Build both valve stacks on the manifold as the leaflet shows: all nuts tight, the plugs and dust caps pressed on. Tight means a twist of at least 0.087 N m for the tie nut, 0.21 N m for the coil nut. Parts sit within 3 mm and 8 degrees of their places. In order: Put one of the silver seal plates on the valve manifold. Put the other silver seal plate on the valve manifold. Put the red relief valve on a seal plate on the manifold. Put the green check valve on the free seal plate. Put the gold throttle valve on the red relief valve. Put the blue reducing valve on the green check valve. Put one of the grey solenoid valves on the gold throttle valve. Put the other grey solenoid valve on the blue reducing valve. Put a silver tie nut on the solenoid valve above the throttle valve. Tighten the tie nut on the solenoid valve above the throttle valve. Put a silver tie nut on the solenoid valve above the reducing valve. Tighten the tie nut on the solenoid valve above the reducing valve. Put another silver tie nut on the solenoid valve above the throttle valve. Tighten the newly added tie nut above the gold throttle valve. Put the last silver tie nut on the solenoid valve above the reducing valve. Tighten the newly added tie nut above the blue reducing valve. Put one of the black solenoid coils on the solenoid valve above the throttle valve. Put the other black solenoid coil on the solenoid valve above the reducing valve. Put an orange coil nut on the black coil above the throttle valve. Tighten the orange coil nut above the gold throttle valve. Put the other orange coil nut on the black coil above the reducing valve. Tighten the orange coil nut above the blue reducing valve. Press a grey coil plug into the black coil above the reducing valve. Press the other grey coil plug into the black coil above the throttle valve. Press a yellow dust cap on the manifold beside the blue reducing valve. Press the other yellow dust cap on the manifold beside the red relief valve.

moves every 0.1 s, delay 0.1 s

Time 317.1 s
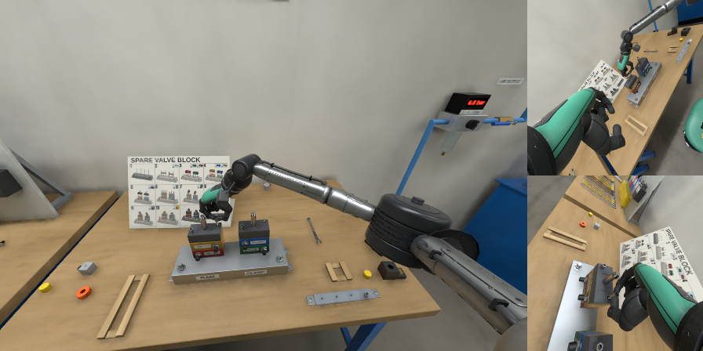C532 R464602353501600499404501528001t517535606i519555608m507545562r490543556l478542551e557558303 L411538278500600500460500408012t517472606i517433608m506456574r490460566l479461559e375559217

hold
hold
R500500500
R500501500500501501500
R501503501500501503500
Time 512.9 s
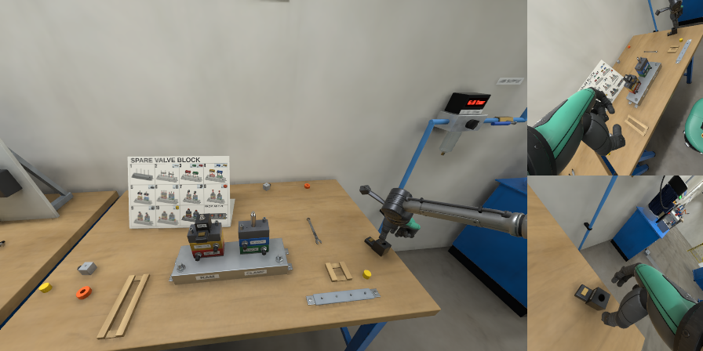C532 R610629359499600500589501545061t515509624i524585626m507585626r490540566l479539560e614545276 L411538278500600500460500408012t517472606i517433608m506456574r490460566l479461559e375559217

R499525502t501516498i499493499m499492498r500500498l500501498
R499521501t500502500i500497500m500497500r500500501l500500499
R500515500t501510499i500494500m500493499r500500499l500500499e494503507
R500508500t500494501i500501500m500502501r500500501l500500501
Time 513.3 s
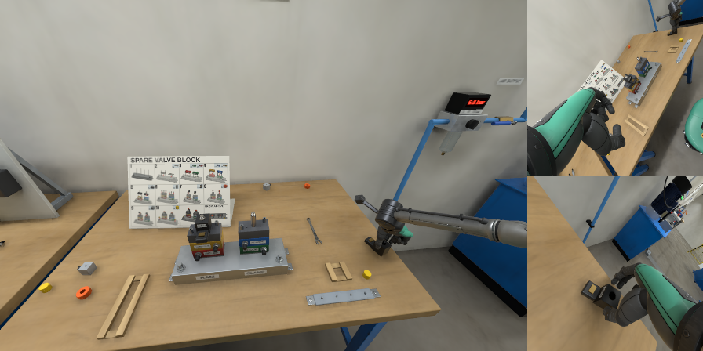C532 R609639360500600500589500546046t515518624i523580625m506579625r490540565l479539559e611548279 L411538278500600500460500408012t517472606i517433608m506456574r490460566l479461559e374559217

Ri500501500l500500501
hold
Rt500503500i500497500m500497500
Rt500510500i500491500m500490500
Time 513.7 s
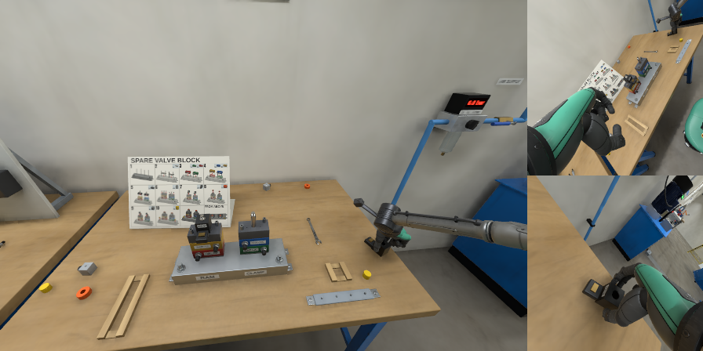C532 R609640360500600500589500546051t515514625i524580625m506580625r490540566l479539560e611548279 L411539278500600500460500408012t517472606i517433608m506456574r490460566l479461559e375559217

Rt500504500i500498500m500498500
Rt501515497i499492499m500493498r500500498l500500498
Rt500503500i500496500m500496500r499500500l501500500
Rt500498500r500500501l500500501
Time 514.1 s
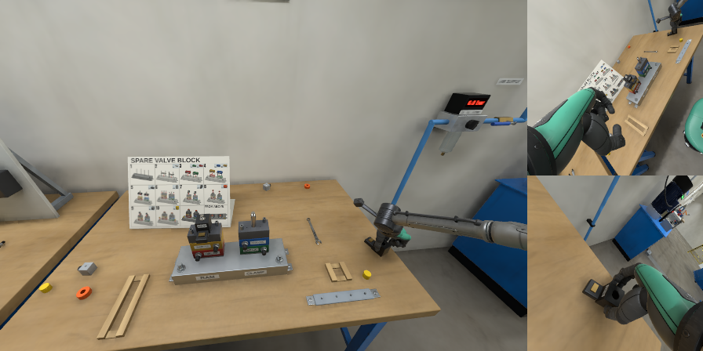C532 R609640360500600500589500546035t516524624i523573625m506574625r490540565l479539559e611548279 L411539278500600500460500408012t517472606i517433608m506456574r490460566l479461559e375559217

Rt500509498i500496499m500496499r500500501l500500501
Rt502525492i499490497m500491496r500500497l500500498
Rt504538485i498484495m499485493r500500497
Rt504536486r500500497l501500497
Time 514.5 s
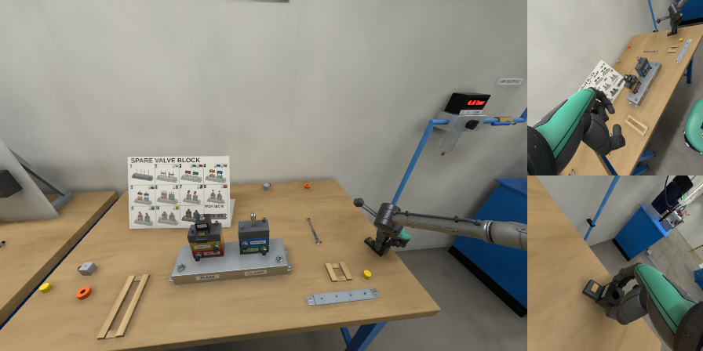C532 R609640360500600500589500546032t515525624i523572625m506572625r490540564l479539558e611548279 L411539278500600500460500408012t517472606i517433608m506456574r490460566l479461559e375559217

Rt504536486i498482495m499483494r500500497l501501497
R500499500
Rt503534487r500500497l500500498
Rt503532488i499483496m500485495r500500497l500500498
